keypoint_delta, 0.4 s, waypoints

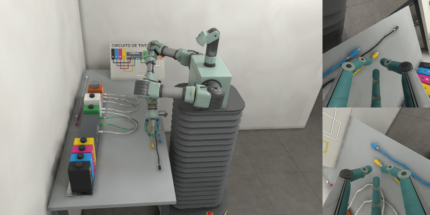R -51 1113 1827, -7 77 64, 8 64 -76, 24, tips 0 -20 147, 17 10 146, -17 10 147. L -2 1113 1350, 5 76 -64, 7 -64 -76, 24, tips 0 20 147, 18 -10 147, -17 -10 146. Base. Camera 1181, 3 56 83, 100 -4 0

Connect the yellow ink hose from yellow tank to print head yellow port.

R495540520505498504504504496t500500499i501501500m500501500 L492547488505498497503504504t500500500i500500500m500500500 B500500500
